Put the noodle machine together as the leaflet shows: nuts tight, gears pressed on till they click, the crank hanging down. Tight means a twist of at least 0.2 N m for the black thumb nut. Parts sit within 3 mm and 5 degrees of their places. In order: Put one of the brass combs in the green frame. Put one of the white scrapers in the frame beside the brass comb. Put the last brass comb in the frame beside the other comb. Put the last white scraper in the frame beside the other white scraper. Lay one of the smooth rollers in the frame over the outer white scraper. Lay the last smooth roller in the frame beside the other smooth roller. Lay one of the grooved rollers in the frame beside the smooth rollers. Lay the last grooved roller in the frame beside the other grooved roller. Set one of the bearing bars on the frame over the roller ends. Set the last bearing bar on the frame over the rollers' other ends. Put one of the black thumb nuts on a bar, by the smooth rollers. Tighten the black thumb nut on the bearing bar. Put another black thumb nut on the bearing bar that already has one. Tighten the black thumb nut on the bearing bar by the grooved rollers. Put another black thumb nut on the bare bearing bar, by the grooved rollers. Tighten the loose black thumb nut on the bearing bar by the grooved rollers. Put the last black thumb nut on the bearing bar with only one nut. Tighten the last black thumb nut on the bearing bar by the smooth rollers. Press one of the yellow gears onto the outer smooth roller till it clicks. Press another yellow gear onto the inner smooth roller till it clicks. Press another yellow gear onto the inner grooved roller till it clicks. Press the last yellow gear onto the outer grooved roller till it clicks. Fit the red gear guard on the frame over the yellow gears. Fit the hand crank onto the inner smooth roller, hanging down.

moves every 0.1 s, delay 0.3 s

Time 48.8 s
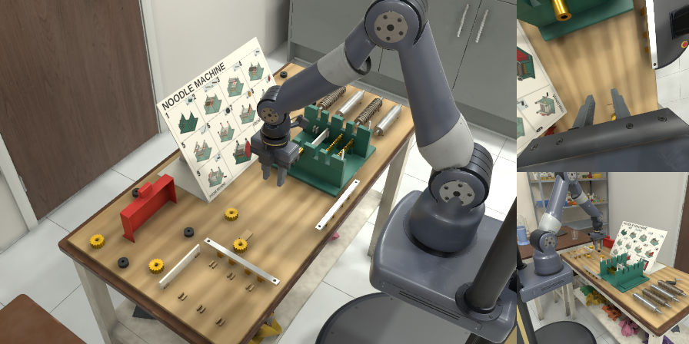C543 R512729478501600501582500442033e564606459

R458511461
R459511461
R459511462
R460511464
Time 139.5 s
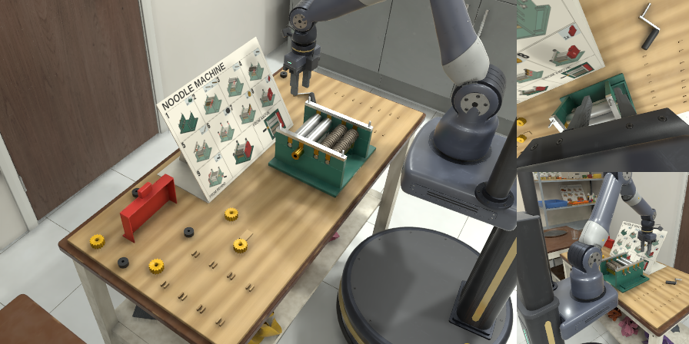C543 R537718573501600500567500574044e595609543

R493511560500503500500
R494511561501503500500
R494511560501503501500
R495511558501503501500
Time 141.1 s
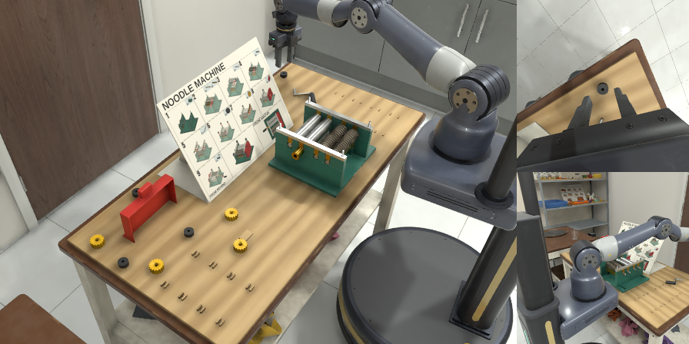C543 R529744644500600500577500564044e584664583

hold
hold
R501499499
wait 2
R501506499
R501514498
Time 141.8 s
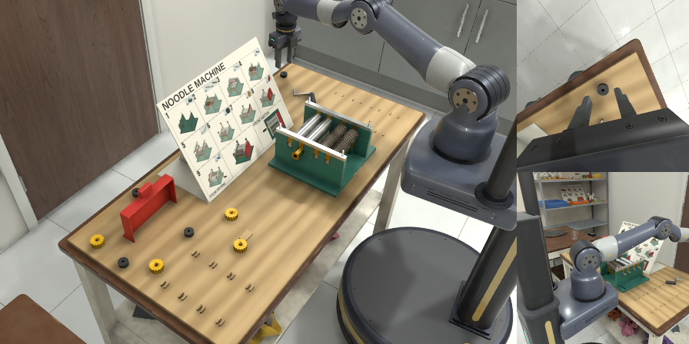C543 R529744644500600500577500564044e584664583

R502520498
R502521499
R501517499
R501512499
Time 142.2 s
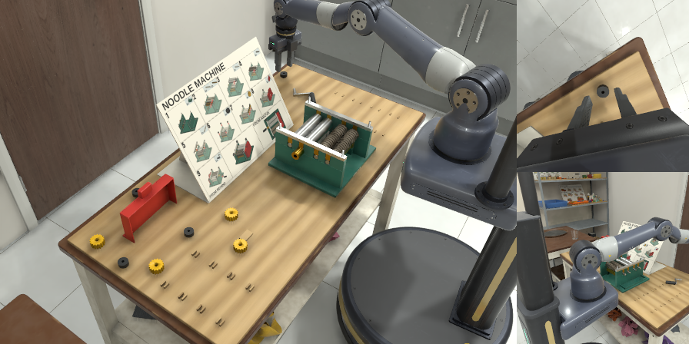C543 R530750644500600500577500564044e583666583

hold
R501501500
hold
R500499499500500500460
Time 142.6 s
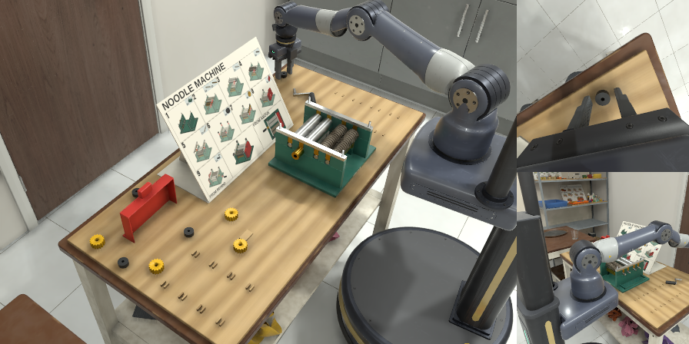C543 R530755644500600500577500564044e583670583

R500499499500500500460
R501499499500500500460
R501499500500500500465
hold
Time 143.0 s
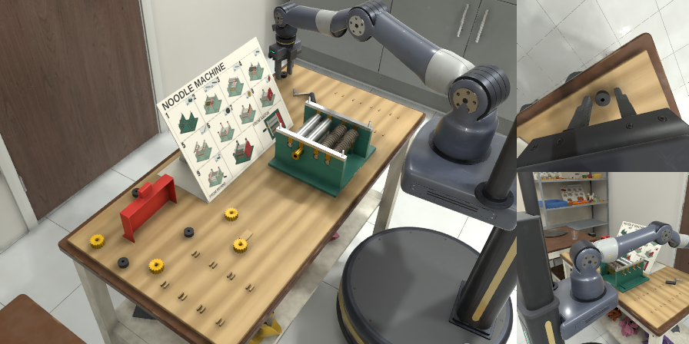C543 R530755644500600500577500564035e583670583

hold
R501496499
R501490499
R501487500
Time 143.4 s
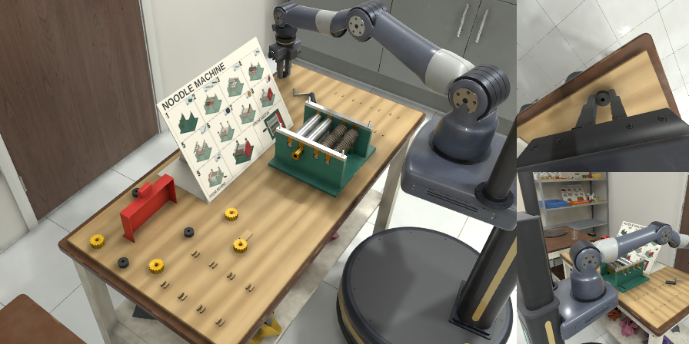C543 R530755644500600500577500564025e583670583

R501487500
R501490500
hold
hold
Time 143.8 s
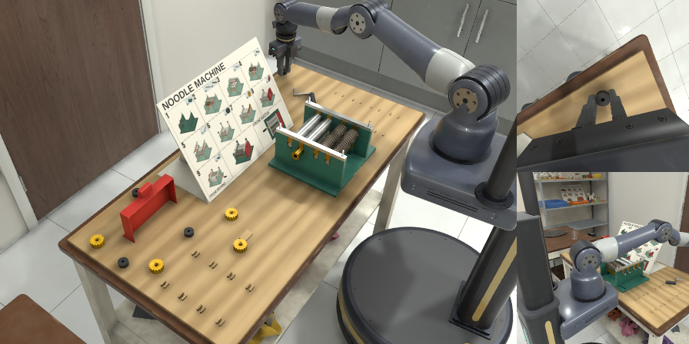C543 R530751644500600500577500564025e583667583

hold
R501497495500496500500
R503494490500491500500
R504489482500483501500
R505486474500474500500
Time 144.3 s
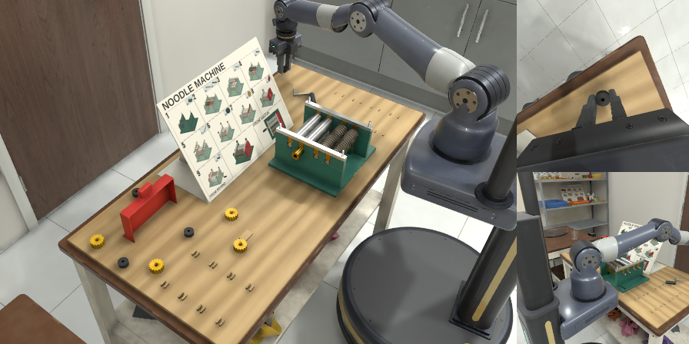C543 R530750643500600500575500566025e583665583

R507480464500464500500
R509476457500456500500
R510473453500452500500
R510473451500450499500
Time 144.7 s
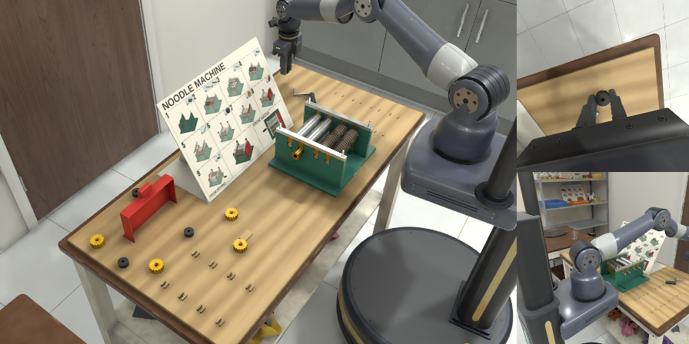C543 R532744633500600500546500589025e584648577

R510473451499450499500
R510472451499450499500
R511472452500451500500
R512472452500450500500
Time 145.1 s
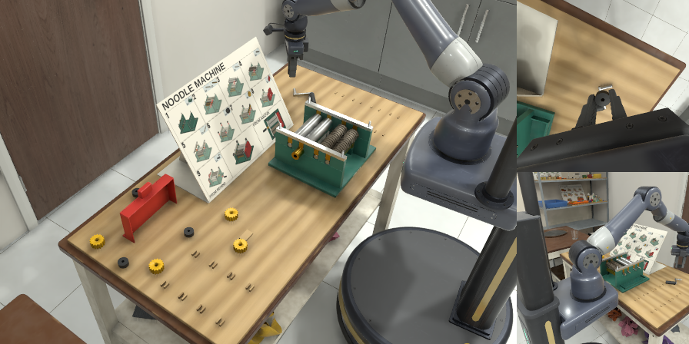C543 R536733612500600501473499596025e588627564

R511472452499450499500
R509472452499451499500
R509473453500451500500
R509476455500452500500
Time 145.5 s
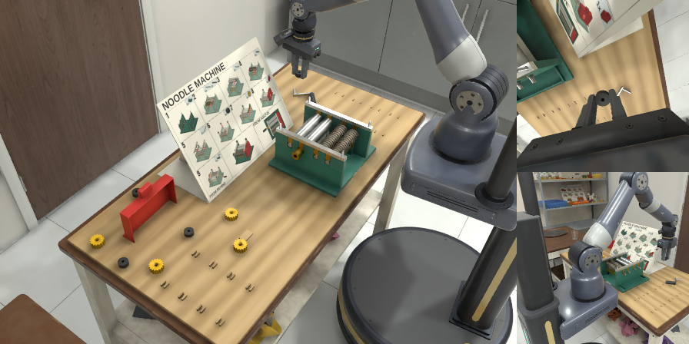C543 R540721591500600501414500552025e595612550

R508482460499457500500
R506490467499462500500
R504499475500466500500
R503506482500471500500
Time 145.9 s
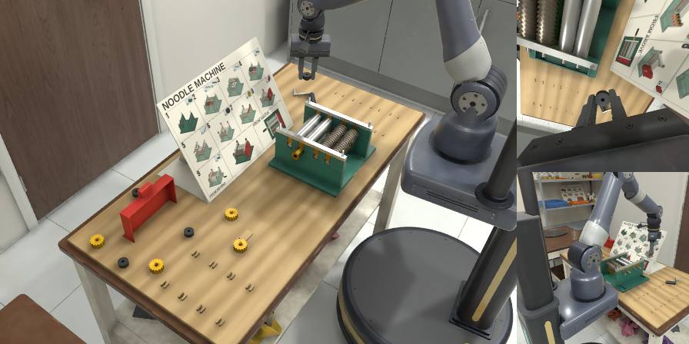C543 R543711571499600501401500484025e603603538

R502512489500479500500
R501516495500485500500
R500514499500491500500
R500509501500496500500
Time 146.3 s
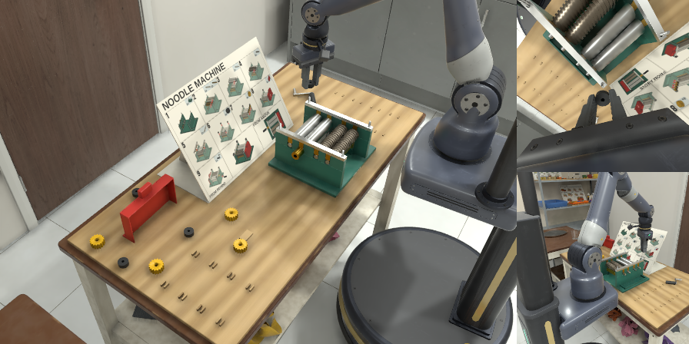C543 R544713563500600500417500444025e604601534

R501504501500498500500
hold
hold
hold
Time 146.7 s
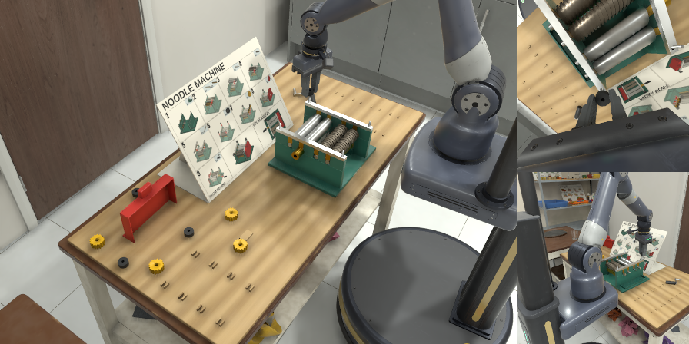C543 R544718562500600500423500436025e602603535

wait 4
R501502501
R502504500
R502504500
R501503500
R501503501
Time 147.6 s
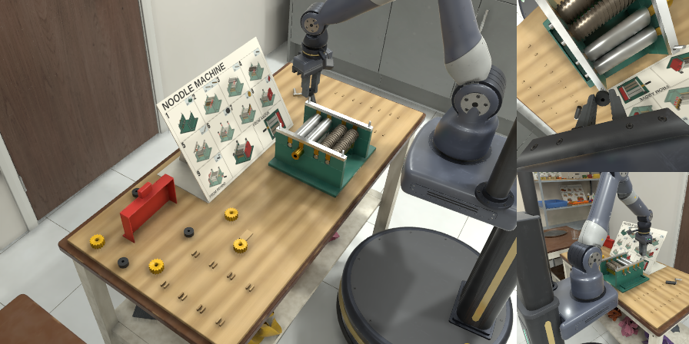C543 R544718563500600500423500436025e601603535

R500502501
R500501500
R501501499
R502501499
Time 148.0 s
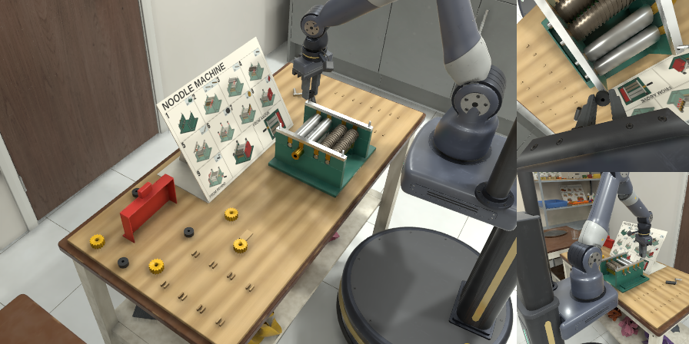C543 R544720563500600500423500436025e600604536

R503500499
R502500501
hold
R501501501
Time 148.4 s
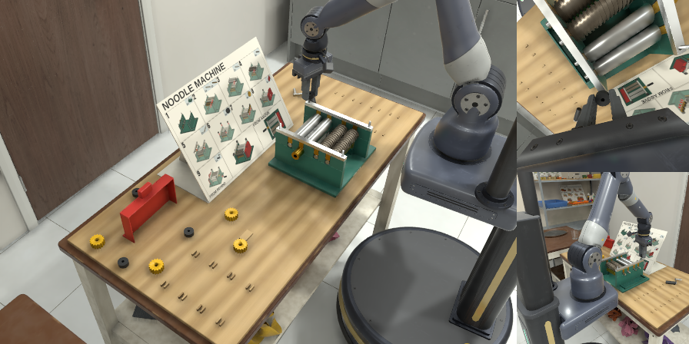C543 R544720563500600500423500436025e600604536

R500501501
R500501500
hold
R501500500
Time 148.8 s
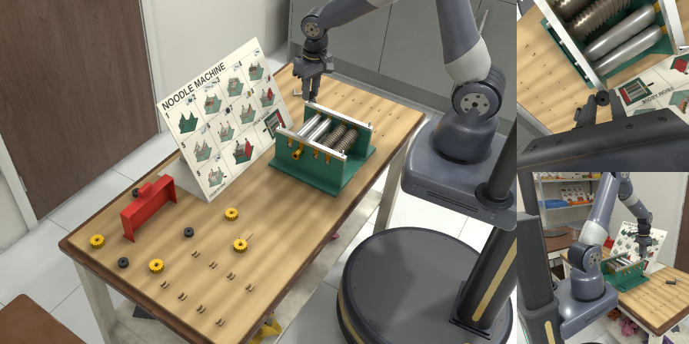C543 R544721563500600500423500436025e600604536

R501500500
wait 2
R501501500
R501502500
R501503500
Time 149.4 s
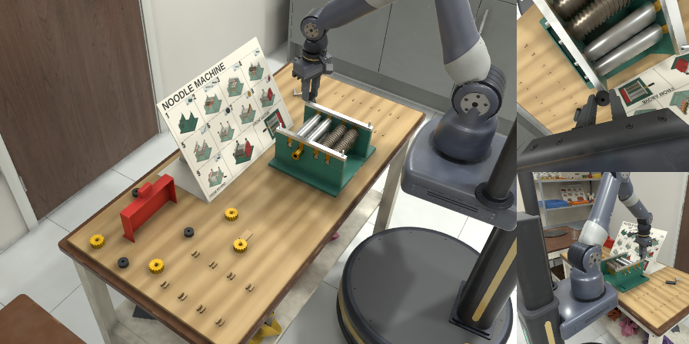C543 R544721563500600500423500436025e600604536

R501505500
R501505500
R501503500
hold
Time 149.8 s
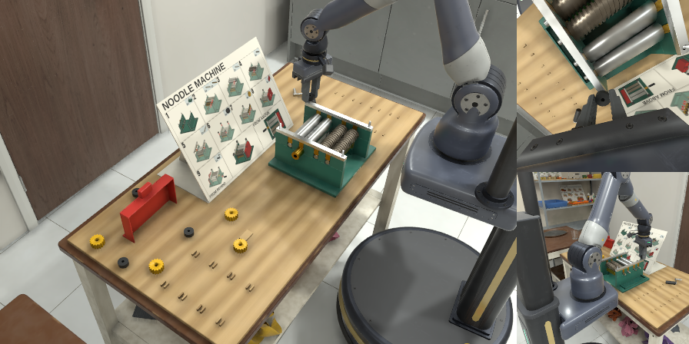C543 R544723563500600500423500436025e599605537

R501501500500503500500
R501501500500517500500
R501501500500534500500
R501501500500547500500
